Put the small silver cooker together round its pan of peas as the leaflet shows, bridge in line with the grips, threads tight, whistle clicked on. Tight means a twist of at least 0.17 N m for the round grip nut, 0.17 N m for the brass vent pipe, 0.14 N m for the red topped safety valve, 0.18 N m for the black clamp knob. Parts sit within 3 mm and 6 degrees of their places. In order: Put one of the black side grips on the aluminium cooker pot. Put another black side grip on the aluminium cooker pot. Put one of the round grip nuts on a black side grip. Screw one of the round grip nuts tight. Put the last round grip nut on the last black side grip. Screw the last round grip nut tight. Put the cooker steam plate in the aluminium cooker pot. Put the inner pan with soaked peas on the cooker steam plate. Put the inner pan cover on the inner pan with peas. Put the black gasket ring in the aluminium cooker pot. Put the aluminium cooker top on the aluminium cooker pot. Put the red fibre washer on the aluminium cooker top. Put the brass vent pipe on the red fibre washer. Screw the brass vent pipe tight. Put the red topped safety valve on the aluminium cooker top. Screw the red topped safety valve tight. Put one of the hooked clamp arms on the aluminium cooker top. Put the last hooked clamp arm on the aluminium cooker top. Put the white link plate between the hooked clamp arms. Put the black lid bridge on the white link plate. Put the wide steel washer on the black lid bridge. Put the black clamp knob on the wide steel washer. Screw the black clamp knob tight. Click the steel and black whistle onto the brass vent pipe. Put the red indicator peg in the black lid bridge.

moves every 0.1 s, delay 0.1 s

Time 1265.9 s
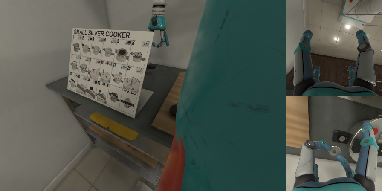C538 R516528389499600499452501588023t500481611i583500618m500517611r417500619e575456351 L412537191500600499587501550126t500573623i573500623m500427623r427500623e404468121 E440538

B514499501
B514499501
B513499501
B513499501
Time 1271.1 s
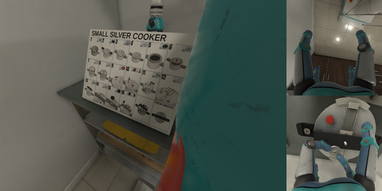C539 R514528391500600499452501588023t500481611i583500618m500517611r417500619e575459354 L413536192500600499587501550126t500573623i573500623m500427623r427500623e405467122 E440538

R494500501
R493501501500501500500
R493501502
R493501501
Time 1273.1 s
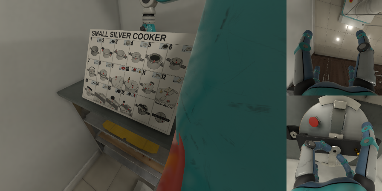C539 R506534393500600499454501589023t500482610i583500618m500518612r417500619e569470358 L413536192500600499587501550126t500573623i573500623m500427623r427500623e405467122 E440538

hold
R500499500
R501499500
R501499500
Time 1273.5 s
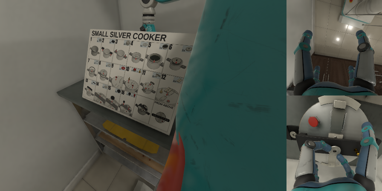C539 R506535393500600499454501589023t500482610i583500618m500518612r417500619e569470358 L413536192500600499587501550126t500573623i573500623m500427623r427500623e405467122 E440538

hold
hold
hold
hold
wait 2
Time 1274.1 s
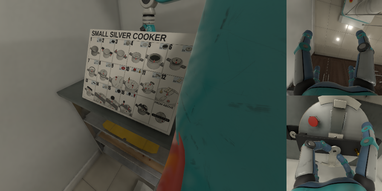C539 R506535393500600499454501589023t500482610i583500618m500518612r417500619e569470358 L413536192500600499587501550126t500573623i573500623m500427623r427500623e405467122 E440538

Rt500502499m500494496
R500499500
hold
hold
R500499499
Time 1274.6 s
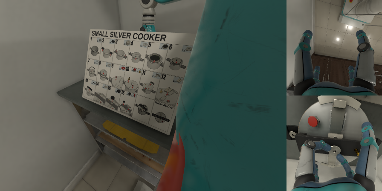C539 R506535394500600499454501589023t500481611i583500618m500517611r417500619e569470358 L413536192500600499587501550126t500573623i573500623m500427623r427500623e405467122 E440538

R500500499
hold
R501499500
Rm500496498
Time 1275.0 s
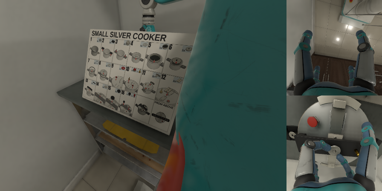C539 R506535393500600499454501589023t500481611i583500618m500517611r417500619e569470358 L413536192500600499587501550126t500573623i573500623m500427623r427500623e405467122 E440538

hold
hold
hold
hold
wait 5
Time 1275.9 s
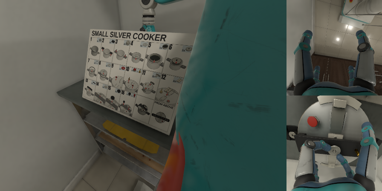C539 R506535393500600499454501589023t500481611i583500618m500517611r417500619e569470358 L413536192500600499587501550126t500573623i573500623m500427623r427500623e405467122 E440538

R501499499
hold
R501500499
hold
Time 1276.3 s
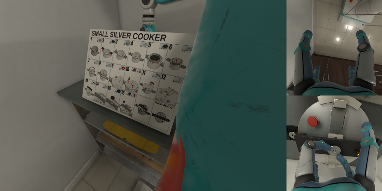C539 R506535393500600499454501589023t500481611i583500618m500517611r417500619e569470358 L413536192500600499587501550126t500573623i573500623m500427623r427500623e405467122 E440538

R501499500
hold
hold
hold
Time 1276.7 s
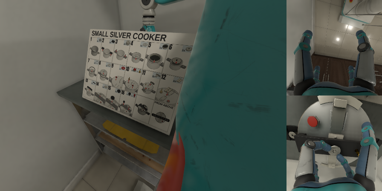C539 R506536393500600499454501589023t500481611i583500618m500517611r417500619e569471358 L413536192500600499587501550126t500573623i573500623m500427623r427500623e405467122 E440538

hold
hold
hold
hold
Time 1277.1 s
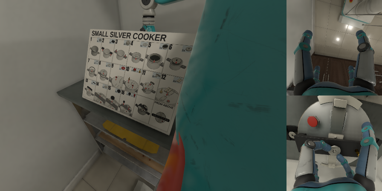C539 R506536393500600499454501589023t500481611i583500618m500517611r417500619e569471358 L413536192500600499587501550126t500573623i573500623m500427623r427500623e405467122 E440538

hold
R501499499
hold
R500500500
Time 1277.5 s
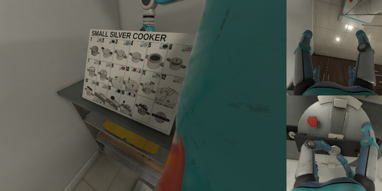C539 R506536393500600499454501589023t500481611i583500618m500517611r417500619e569470358 L413536192500600499587501550126t500573623i573500623m500427623r427500623e405467122 E440538

R500500500
R500500500
R500501500
hold
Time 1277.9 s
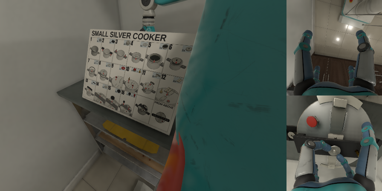C539 R506537394500600499454501589023t500481611i583500618m500517611r417500619e569471358 L413536192500600499587501550126t500573623i573500623m500427623r427500623e405467122 E440538

R501500500
R501500500
R500500499
R500500499
